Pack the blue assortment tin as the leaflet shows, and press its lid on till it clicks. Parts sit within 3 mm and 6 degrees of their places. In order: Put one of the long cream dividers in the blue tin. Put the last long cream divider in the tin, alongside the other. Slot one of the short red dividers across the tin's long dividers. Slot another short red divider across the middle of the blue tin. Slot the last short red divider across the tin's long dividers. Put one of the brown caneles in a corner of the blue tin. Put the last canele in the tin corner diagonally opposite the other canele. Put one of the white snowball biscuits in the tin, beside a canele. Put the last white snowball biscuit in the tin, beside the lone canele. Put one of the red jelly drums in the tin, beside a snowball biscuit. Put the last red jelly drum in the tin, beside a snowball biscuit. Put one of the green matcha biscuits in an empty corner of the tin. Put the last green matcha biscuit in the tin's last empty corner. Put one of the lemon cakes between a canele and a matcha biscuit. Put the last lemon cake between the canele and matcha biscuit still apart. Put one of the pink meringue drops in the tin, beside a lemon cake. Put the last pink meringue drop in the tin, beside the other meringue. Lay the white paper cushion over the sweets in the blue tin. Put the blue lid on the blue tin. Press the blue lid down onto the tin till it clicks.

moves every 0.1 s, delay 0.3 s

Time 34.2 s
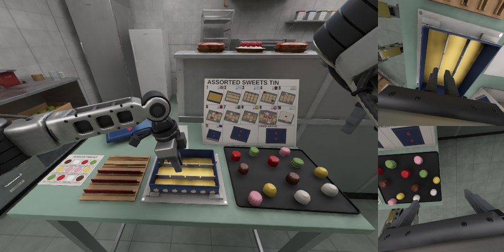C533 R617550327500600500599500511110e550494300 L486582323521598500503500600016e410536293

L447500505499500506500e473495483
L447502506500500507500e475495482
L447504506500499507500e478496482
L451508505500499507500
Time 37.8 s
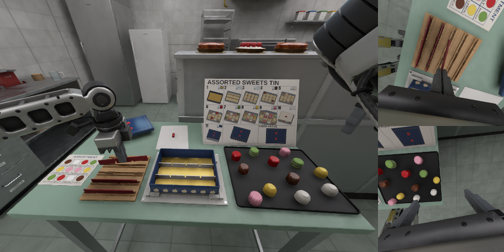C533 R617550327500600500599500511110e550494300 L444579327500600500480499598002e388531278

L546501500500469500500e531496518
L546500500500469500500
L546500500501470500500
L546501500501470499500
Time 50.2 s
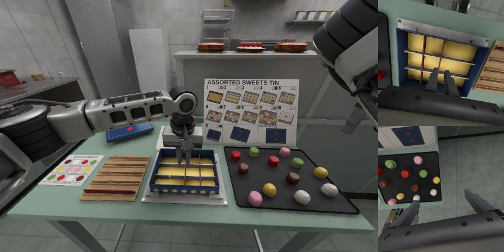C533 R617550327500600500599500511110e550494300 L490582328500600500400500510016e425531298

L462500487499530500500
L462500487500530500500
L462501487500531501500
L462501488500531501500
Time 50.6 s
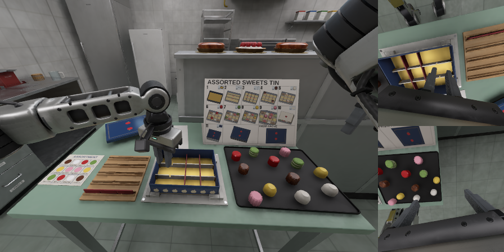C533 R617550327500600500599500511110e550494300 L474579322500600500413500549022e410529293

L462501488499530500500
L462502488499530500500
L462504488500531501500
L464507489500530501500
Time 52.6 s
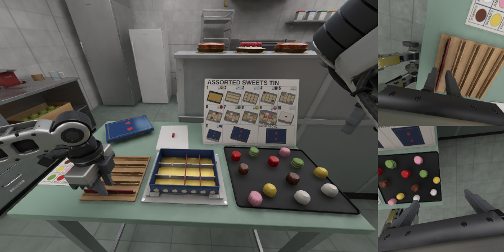C533 R617550327500600500599500511110e550494300 L434592309500600500502500600022e377536264

hold
L500500500500500500478
hold
hold
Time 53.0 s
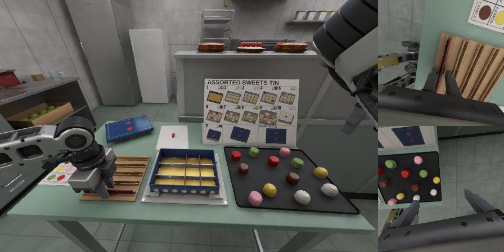C533 R617550327500600500599500511110e550494300 L434595309500600500502500600022e377538264

hold
hold
hold
L500493500
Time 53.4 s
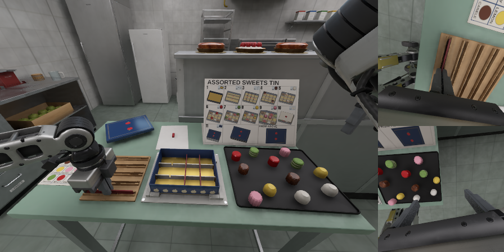C533 R617550327500600500599500511110e550494300 L434595309500600500502500600002e377538264

L500484500
L501471501500498500500
L505463503500495500500
L514469507500485500500
L525481511500474500500e516489522
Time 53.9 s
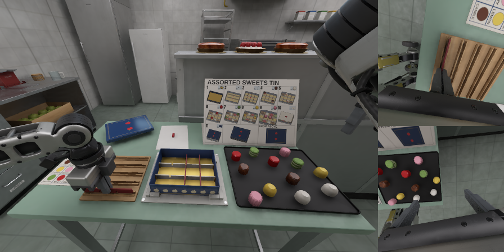C533 R617550327500600500599500511110e550494300 L434592309500600500502500600002e377537264

L531492513500468500500e521491526
L533498514500467500500
L533501514500467500500
L533500514500467499500
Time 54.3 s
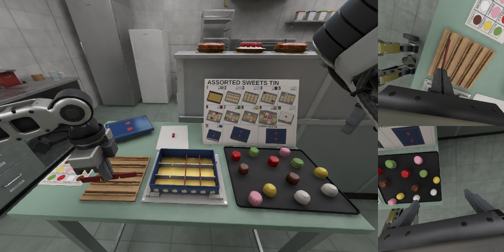C533 R617550327500600500599500511110e550494300 L440580312500600500480500598002e381532270

L532500513501467499500
L533500514501468500500
L533502514500468500500
L533503514500467500500e529498517
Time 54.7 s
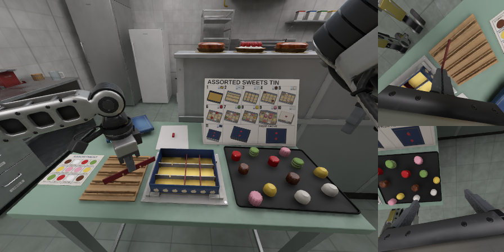C533 R617550327500600500599500511110e550494300 L454579318500600500436500577002e392530282

L532505514501467500500e529497515
L530505513501469500500
L525505510500478499500
L518505507500488499500
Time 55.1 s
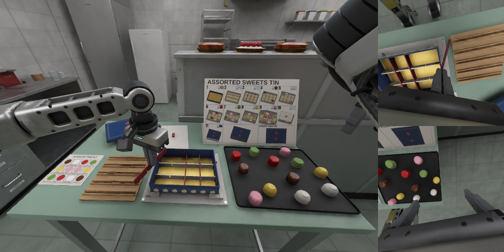C533 R617550327500600500599500511110e550494300 L468579324500600499407500538002e405530290

L509503504
hold
L500499500500500500500
hold
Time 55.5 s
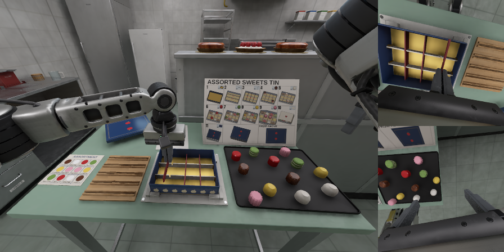C533 R617550327500600500599500511110e550494300 L479581329500600500400500505002e415530295

L500500500
L500502500
L500504499500499500500
L500507499
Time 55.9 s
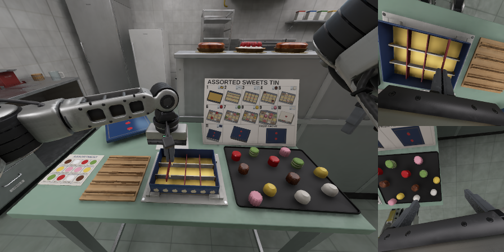C533 R617550327500600500599500511110e550494300 L480581329500600500400500504002e416530295

L499510499
L499514500
L500518499
L500518499
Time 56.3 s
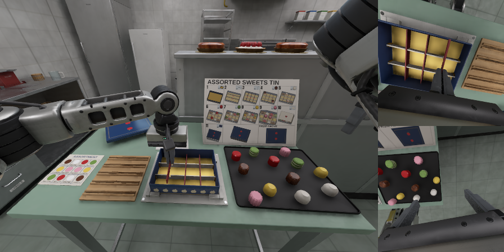C533 R617550327500600500599500511110e550494300 L480584329500600500400500503002e416531295

L500516499
L500514500
L500511500
L500506500
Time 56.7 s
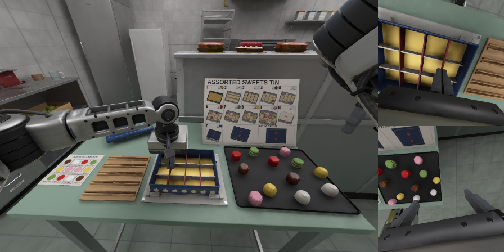C533 R617550327500600500599500511110e550494300 L479591329500600500400500503002e416535295

hold
hold
L500501500500500500514
hold
hold
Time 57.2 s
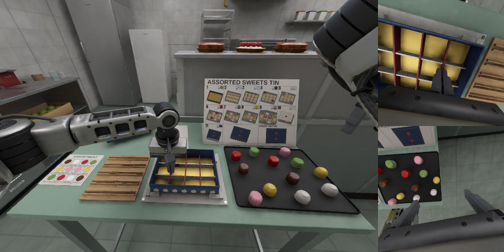C533 R617550327500600500599500511110e550494300 L479594329500600500400500503002e416537295

hold
L500496500
L500490500
L500480500
L500470500e499482501
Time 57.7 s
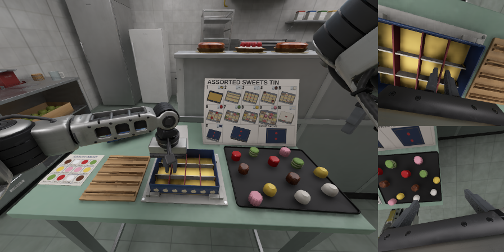C533 R617550327500600500599500511110e550494300 L479595329500600500400500503016e416537295

L494462497500503500500
L484461490500509500500
L472466483500514500500
L463474477500519500500
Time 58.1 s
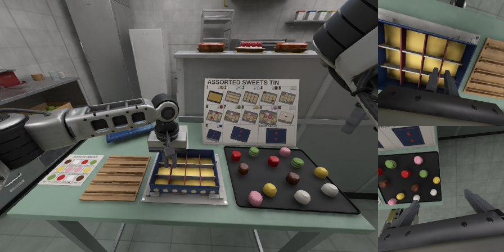C533 R617550327500600500599500511110e550494300 L479587329500600500400500503016e416533295

L457482473500521500500
L453488471500522501500
L452491470499523501500
L453492470499523500500e459499462
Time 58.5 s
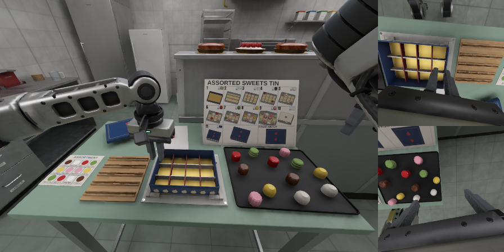C533 R617551327500600500599500511110e550494300 L469573322500600501403500522016e404527290

L453492470499522500500e461500458
L452490471499522501500e464501455
L452490471499522501500e468501452
L452491470499523500500
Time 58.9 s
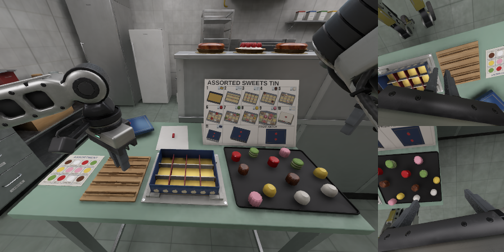C533 R617550327500600500599500511110e550494300 L449568309500600501415500553016e386527275

L454491471500522500500
L456492473500520501500
L464493478499515501500
L475495486499508500500
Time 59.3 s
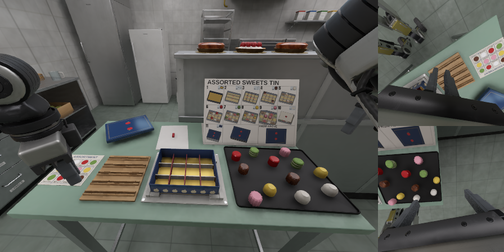C533 R617550327500600500599500511110e550494300 L428563296500600501437500578016e372527254

L486497493
L494499497
hold
hold
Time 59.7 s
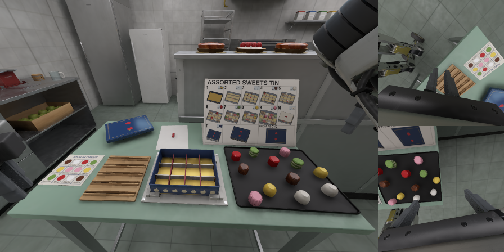C533 R617550327500600500599500511110e550494300 L413560287500600501456500590016e367529237

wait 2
R501500499
R503501497500500499500
R506502495499501499500e500506503
R507502494499501498500e501507504
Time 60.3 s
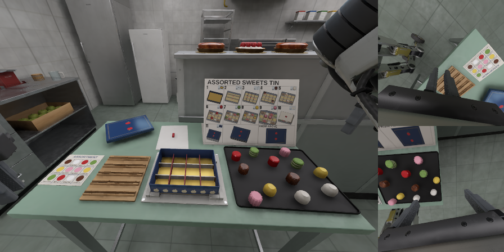C533 R617550327500600500599500511110e550494300 L411560286500600500456500590016e366529235

R508502494499501498500e500507504
R509501492499501497500e500508505
R511502490498501497500e501510505
R512502489498501496500e501512506
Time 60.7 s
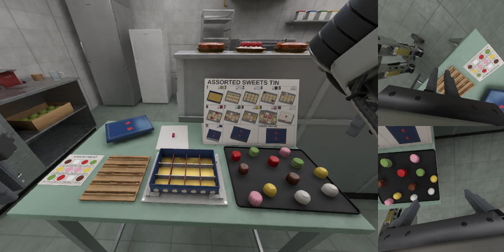C533 R619551325502600499599498510110e550496301 L411560286500600500456500590016e366529235

R513501488498501495500e501513506
R514499487498501494500e501515507
R515498486498501494500e502517507
R516497485497501493500e502518507
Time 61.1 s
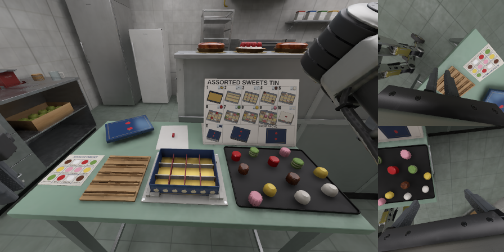C533 R624552321508600496599493508110e551500303 L411560286500600500456500590016e366529235

R516496484497500492500e502519507
R516493485497500491500e502520507
R516491485496499490500e502522507
R516488485496498489500e503526507
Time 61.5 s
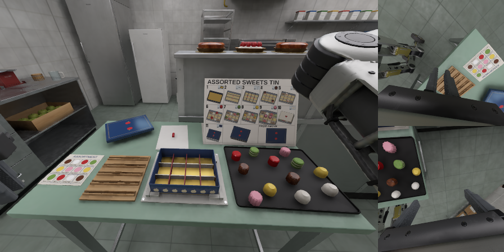C533 R631550314517598493598483507110e551507306 L411559286500600500456500590016e366529235

R515486487496497488500e504527506
R513483489495496487500e502526504
R511480491494495486500e502527503
R509477493493494485500e503530503 Le500499500
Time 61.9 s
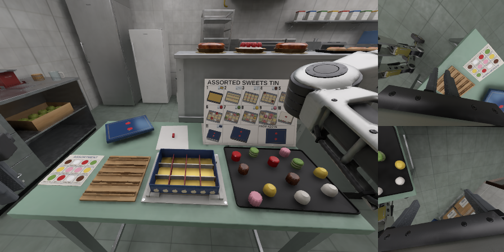C533 R638546308533594488594469511110e552517309 L411560286500600500456500590016e366529235

R506475497493492484500e503532502 Le500496499
R503474501492490484500e503533500
R499473506490488483500e503536498
R494472512489487482500e503536496
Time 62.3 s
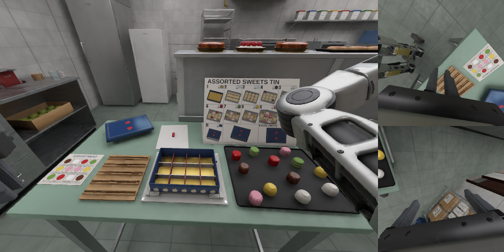C533 R642536305553583484584451522110e553528311 L411559286500600500456500590016e366529235

R489473517488486482500e503537494
R484474522486484481500e504537492
R479476527486482481500e504535491
R473477531487482481500e505533489
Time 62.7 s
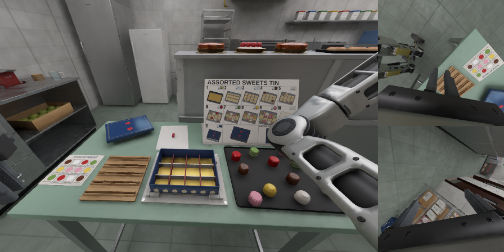C533 R641525308575564485563436544110e554544310 L411560286500600500456500590016e366529235

R468478534488482480500e508530488
R464478536490481480500e512527487
R460479537494481480500e515521488
R457479537498481480500e519516489
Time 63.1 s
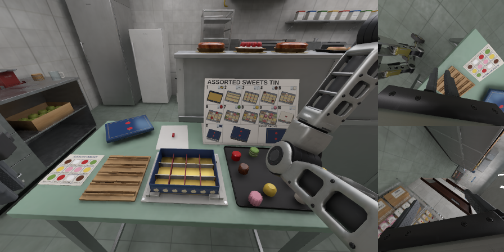C533 R630514320593537497528435570110e556558306 L411559286500600500456500590016e366529235

R454481536501481481500e523511490
R451484536503480483500e526505491
R448491536503479485500e528501491
R445501535501478486500e529499490
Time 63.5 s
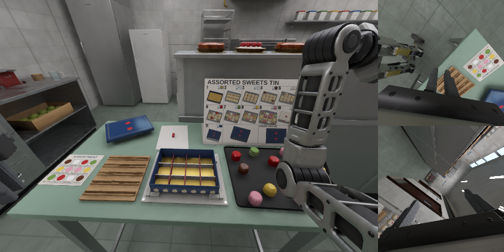C533 R612505336597508523487438577110e562568301 L411560286500600500456500590016e366529235

R445514534498477488500e529498489
R445524532495478489500e528496490
R447529526491479486500e528494490
R449528519488480480500e530490489
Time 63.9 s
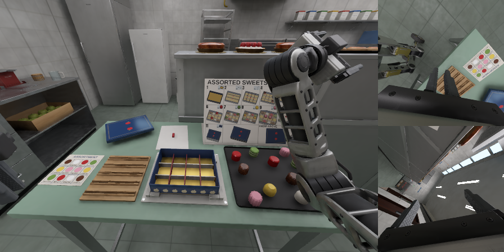C533 R589504352585487552450444567110e574570297 L411560286500600500456500590016e366529235

R452521511486482471500e532485488
R453510502486485459500e533479488
R452499492488487446500e535474486
R451491484493490439500e534471485
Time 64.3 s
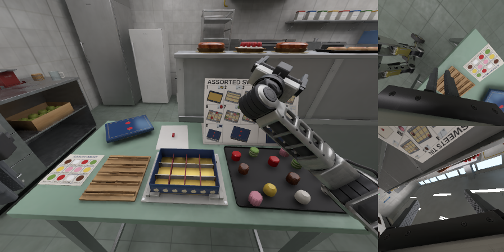C533 R565516361560478577421471554110e586567292 L411559286500600500456500590016e366529235

R448485478502491436500e529472484
R445481474511490439500e524475484
R445482472517488447500
R446485472520486458500
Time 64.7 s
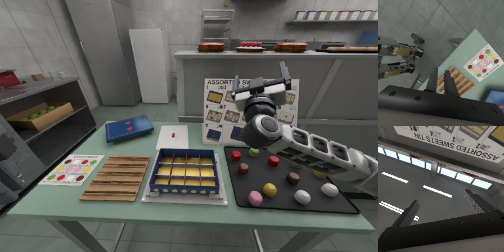C533 R544517357518458589421548539110e600557287 L411560286500600500456500590016e366529235

R448490475520484466500
R451496479519483470500
R455504482516483472500e501498500
R459512486512484473500e498501502
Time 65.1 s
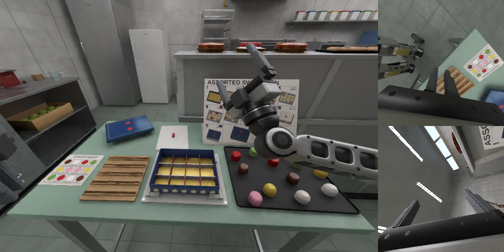C533 R521511346466443574463581545110e607549282 L411560286500600500456500590016e366529235

R464521491508486472500e498499503
R470527497506489472500e496499505
R476532501503492472500e495498506
R481536504501494471500e495497506
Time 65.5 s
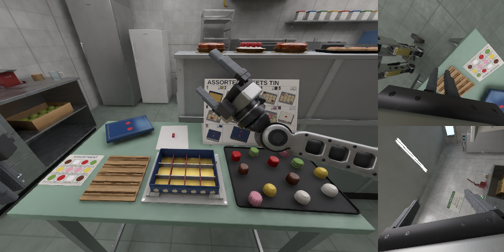C533 R502516339429452551485582556110e608548282 L411560286500600500456500590016e366529235

R487537504500496472500e496495505
R492538505498497473500e496495506
R496537503497497473500e495493507
R499534500496497474500e495494507
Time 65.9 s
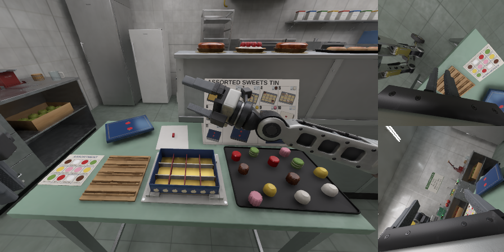C533 R493530340410485540513580558110e606548284 L411560286500600500456500590016e366529235

R503533497496497475500
R505530494496496475500
R508527491495496476500
R510525489495496477500
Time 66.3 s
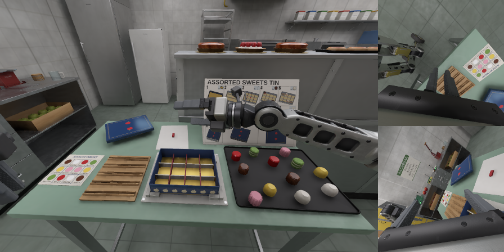C533 R491546340410523536540572556110e604545287 L411560286500600500456500590016e366529235

R513522488495495478500
R515520487495494478500
R517517486496494479500
R518514486496495480500
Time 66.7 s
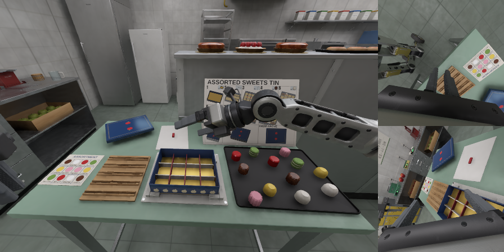C533 R495558336421555528560558555110e602541289 L411560286500600500456500590016e366529235

R519511487496495481500
R520509488496495482500
R522507488496495482500
R522505488496495483500
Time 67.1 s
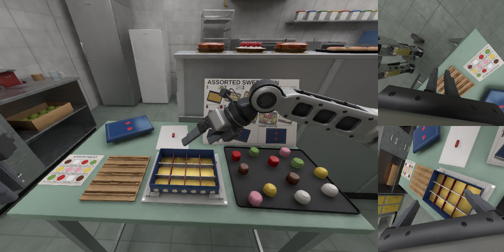C533 R503564331440578519571541558110e601536291 L411560286500600500456500590016e366529235

R521503489497496485500
R520502491497496486500
R519500491497496486500e495495504
R518498492497497487500e495497504
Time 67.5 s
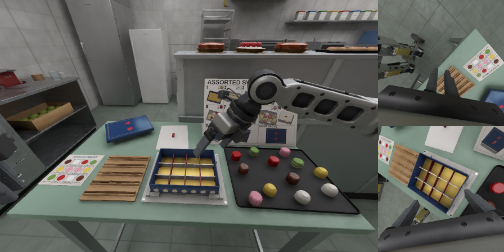C533 R512567326461591510575525561110e599532293 L411560286500600500456500590016e366529235

R518498493498497488500e497495502
R517498494498497489500
R515497494498498491500
R513497495498498492500
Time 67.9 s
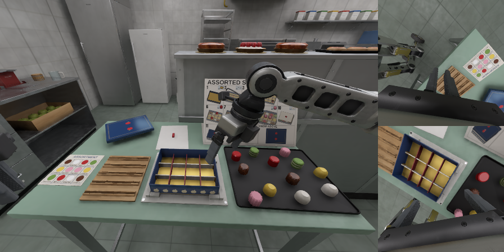C533 R520567322479598505576513564110e598530294 L411560286500600500456500590016e366529235

R511497495498498493500
R509497496498498494500
R508498497499499495500
R506498498499499496500
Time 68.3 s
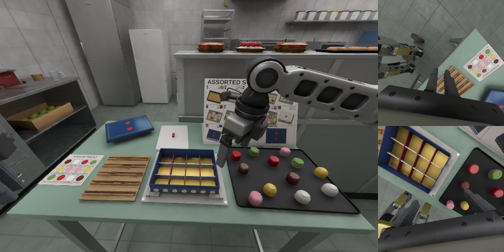C533 R527566319492600502574504567110e597527294 L411559286500600500456500590016e366529235

R504498499499499497500
hold
R501500500
hold
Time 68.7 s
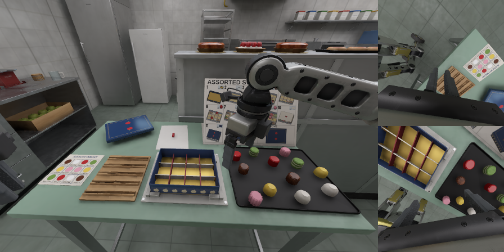C533 R530565318499600500573501568110e597526294 L411559286500600500456500590016e366529235

hold
hold
R505500503500500500460
R511501508500500500460
R520506515500501500460
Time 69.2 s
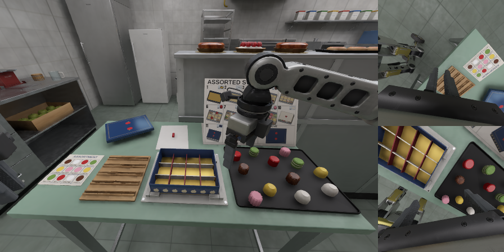C533 R530564318500600500573500568110e597525295 L411559286500600500456500590016e366529235

R527513520501500499472
R527526520
R522537516500500500500
R516542512
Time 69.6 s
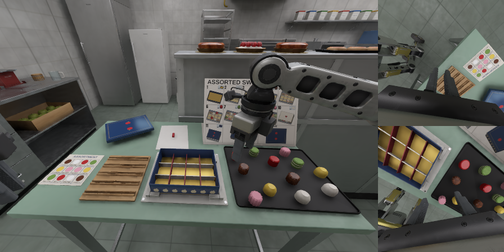C533 R535565322500600500573500568066e599527293 L411559286500600500456500590016e366529235

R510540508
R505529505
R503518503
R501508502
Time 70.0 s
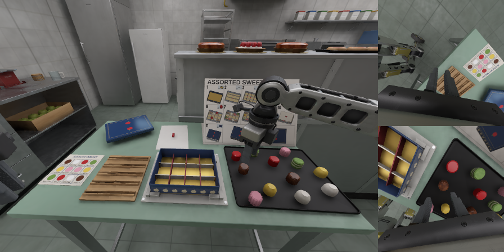C533 R544580329500600500573500568046e604533289 L411559286500600500456500590016e366529235

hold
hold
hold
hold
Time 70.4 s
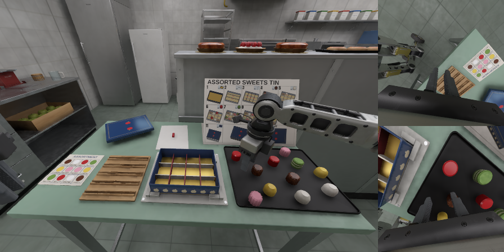C533 R546589330500600500573500568046e604536288 L411559286500600500456500590016e366529235

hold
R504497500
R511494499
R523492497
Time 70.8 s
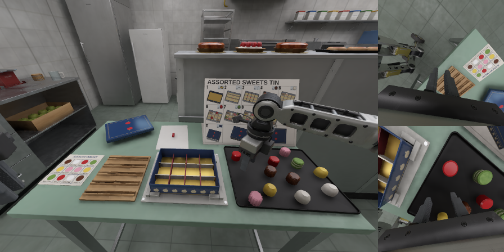C533 R546589331500600500573500568046e604536288 L411559286500600500456500590016e366529235

R533494495e519493478
R537500495
R535505495
R527506496
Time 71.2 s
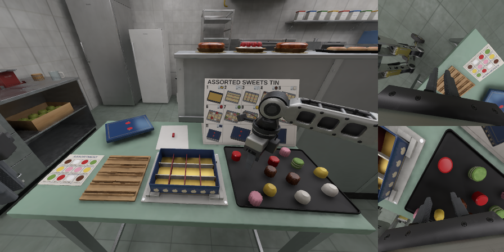C533 R551587330500600500573500568046e607536285 L411560286500600500456500590016e366529235

R517505498
R507503500
R502501500
hold
